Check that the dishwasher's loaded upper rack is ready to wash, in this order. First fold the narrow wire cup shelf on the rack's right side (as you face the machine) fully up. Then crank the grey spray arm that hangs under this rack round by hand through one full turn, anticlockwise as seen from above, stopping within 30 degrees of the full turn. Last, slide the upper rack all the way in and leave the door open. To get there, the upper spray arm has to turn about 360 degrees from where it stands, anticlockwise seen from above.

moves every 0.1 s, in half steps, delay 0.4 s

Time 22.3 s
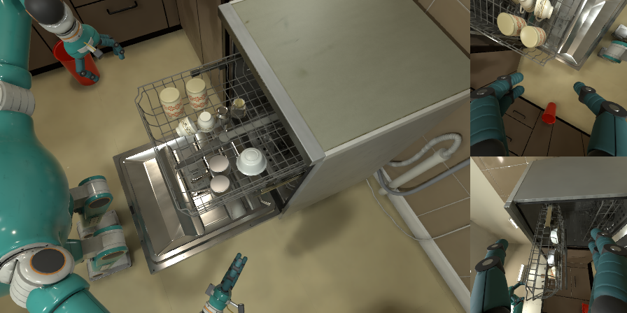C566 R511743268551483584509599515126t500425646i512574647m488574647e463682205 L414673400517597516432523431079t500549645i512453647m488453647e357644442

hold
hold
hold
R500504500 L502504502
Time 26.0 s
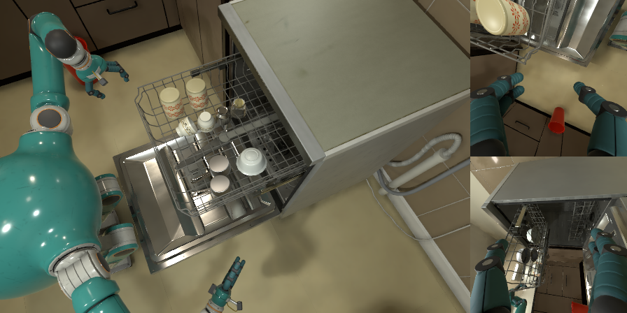C566 R511778268551483584510598514126t500425646i512574647m488574647e457721196 L407707406520597516424526440079t500549645i512453647m488453647e353686447

Re470522485
Re468524485 Le502504500
Re466526486
Re464528488
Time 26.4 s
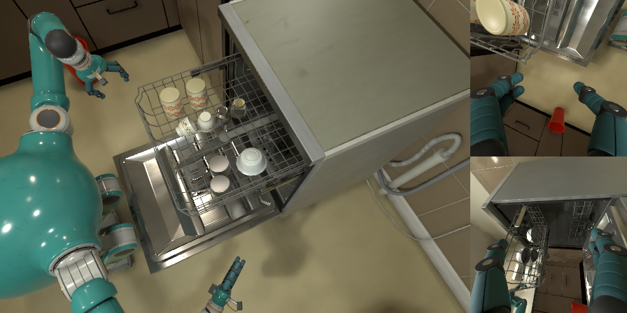C566 R511778268551483584510598514126t500425646i512574647m488574647e450725192 L407707406520597516424526440079t500549645i512453647m488453647e353686447

Re463530490
Re461534492 Le500502500
Re467530494
hold
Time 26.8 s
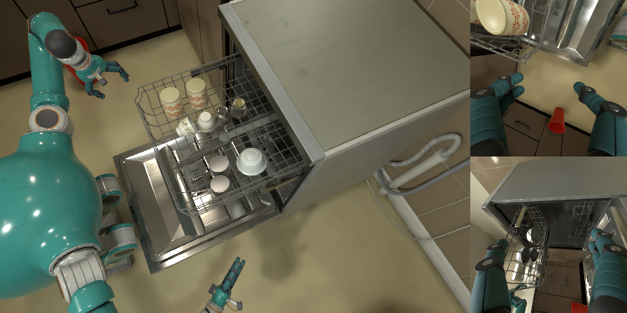C566 R511778268551483584509599514126t500425646i512574647m488574647e445729190 L407707406520597516424526440079t500549645i512453647m488453647e353686447

hold
hold
hold
Rt500496498i500504498m500504498
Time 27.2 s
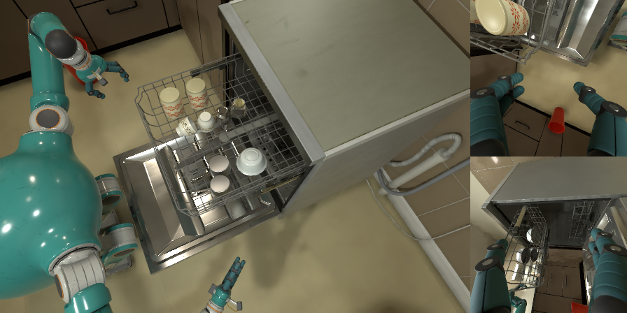C566 R511778268551483584509599514126t500425646i512574647m488574647e437736188 L407707406520597516424526440079t500549645i512453647m488453647e353686447

Rt500487492i500513493m500514493
Rt500479486i500523487m500523487
Rt500477482i500524484m500524484
Ri500518487m500517487
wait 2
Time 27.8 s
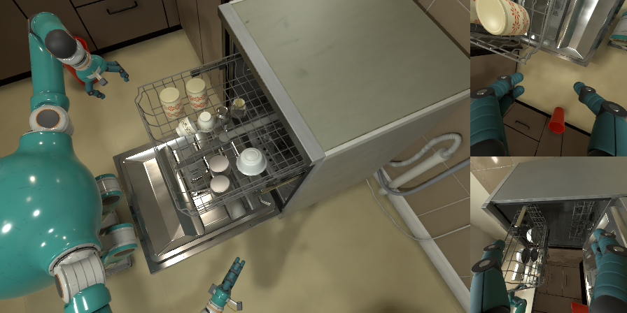C566 R511778268551483584509599514126t500414639i512584641m488585641e437736188 L407707406520597516424526440079t500549645i512453647m488453647e353686447

hold
R500504516502500500500
R500508536502502500500
R500512554502502500500
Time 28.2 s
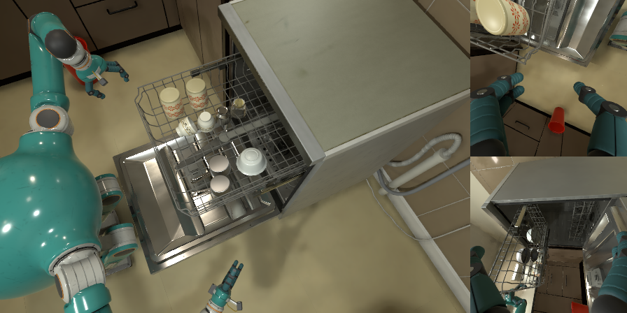C566 R511778268551483584509598514126t500399626i512601629m488601630e437736188 L407707406520597516424526440079t500549645i512453647m488453647e353686447

R499514568504502498500
R498514577504502498500
R498512577502502500500
R500512576502502500500
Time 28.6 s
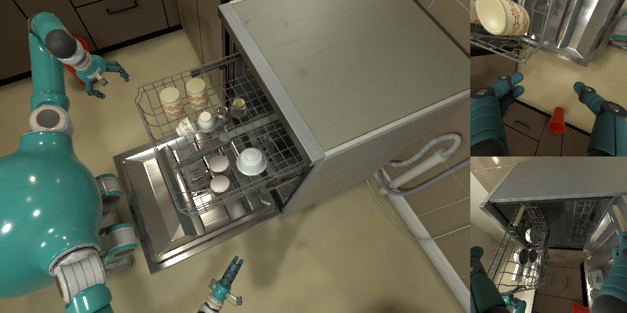C566 R511780276552481583510598516126t500398626i512602629m488601630e437742190 L407707406520597516424526440079t500549645i512453647m488453647e353686447

R502512576502502498500
R502508576502502498500
R503506578502502500500
R505506578e502552552
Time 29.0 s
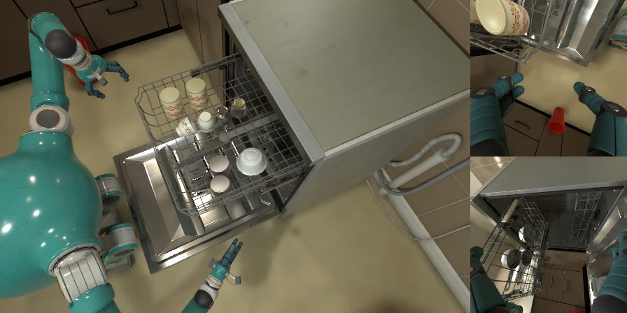C566 R511782291553479582511598518126t500398626i512602629m488601630e437752195 L407707406520597516424526440079t500549645i512453647m488453647e353686447

R507506578500500500500
R507502578
R509502578500502500500
R509500578502502500500
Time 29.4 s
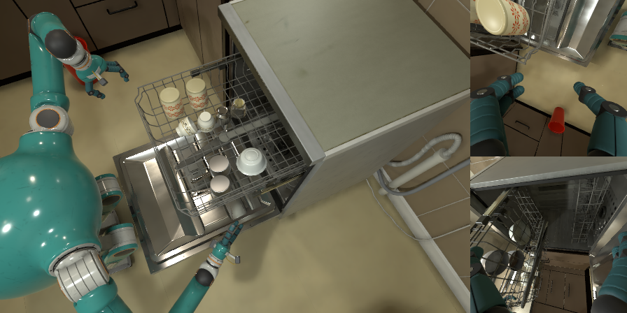C566 R511784308554476581513597520126t500398626i512602629m488601630e438764206 L407707406520597516424526440079t500549645i512453647m488453647e353686447

R509500578
R509498580
R509498578
R511498579500500500500
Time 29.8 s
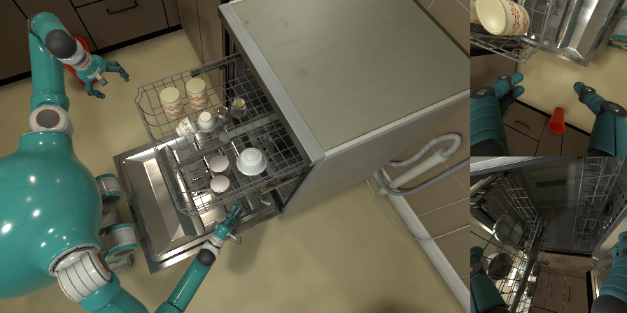C566 R513784326555475580514597521126t500398626i512602629m488601630e440774219 L407707406520597516424526440079t500549645i512453647m488453647e353686447

R513496577
R513494577
R515494577
R517492579
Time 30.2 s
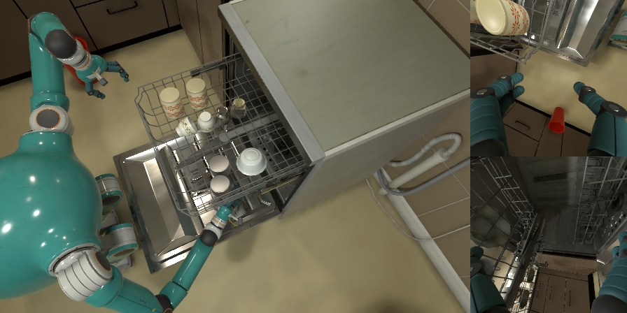C566 R515784343555475580514597521126t500398626i512602629m488601630e443781234 L407707406520597516424526440079t500549645i512453647m488453647e353686447

R518490574e511500577
R517490566
R516492555
R514494539
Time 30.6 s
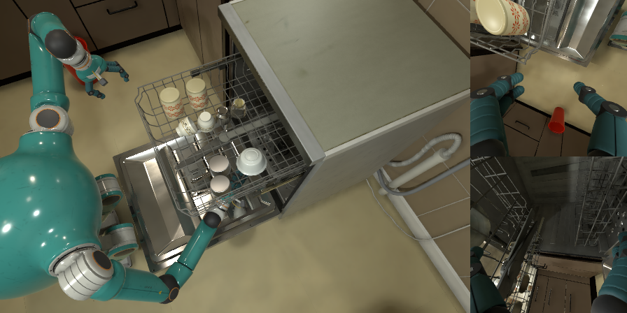C566 R518783361554474580514597522126t500398626i512602629m488601630e447783250 L407707406520597516424526440079t500549645i512453647m488453647e353686447

R511496527
R506498513
hold
hold
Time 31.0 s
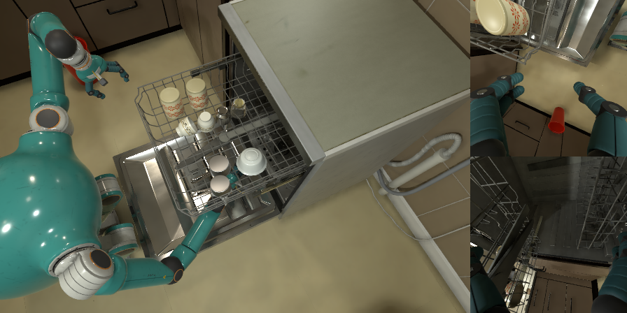C566 R523781375554474580514597522126t500398626i512602629m488601630e451781266 L407707406520597516424526440079t500549645i512453647m488453647e353686447

R505496511
R511492525500502498500
R511492531
R509494531
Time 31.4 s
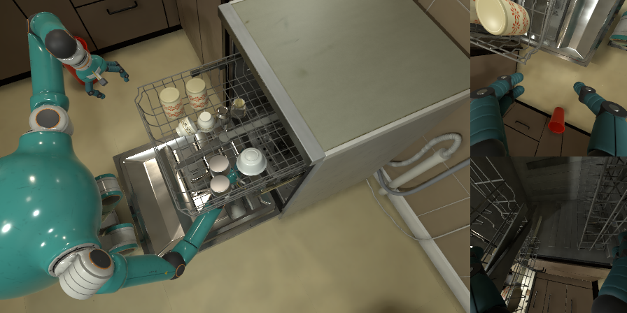C566 R523780377555475580514597521126t500398626i512602629m488601630e452781268 L407707406520597516424526440079t500549645i512453647m488453647e353686447

R505496532e517484526
R501500530
R501502526
R497500528
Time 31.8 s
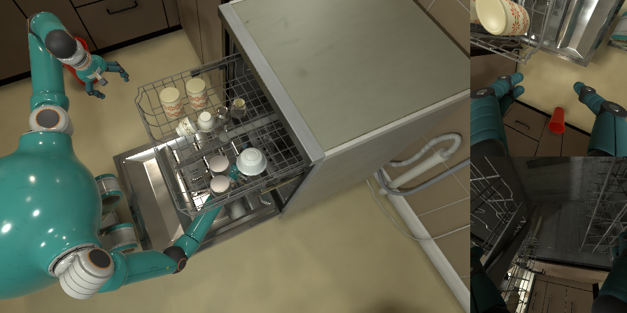C566 R525779382555474579515597521126t500398626i512602629m488601630e453779273 L407707406520597516424526440079t500549645i512453647m488453647e353686447

R495500527
R495500527
R493500527
R489500527
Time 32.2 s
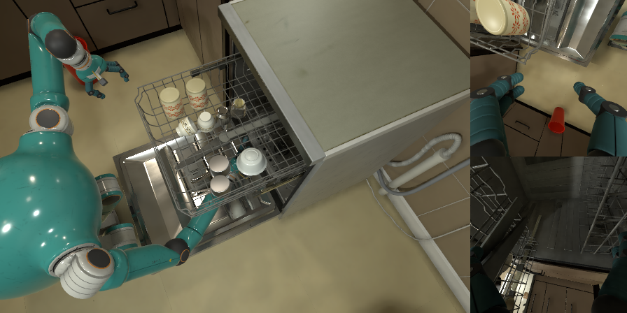C566 R526779388555474579515597521126t500398626i512602629m488601630e456776279 L407707406520597516424526440079t500549645i512453647m488453647e353686447

R487502528
R485500528
R483500526
R479500524
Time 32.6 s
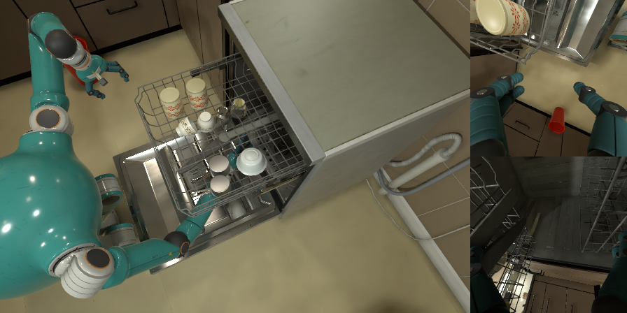C566 R524779395555474579515597521126t500398626i512602629m488601630e456774285 L407707406520597516424526440079t500549645i512453647m488453647e353686447

R476500523
R474500523
R474500519
R471500515
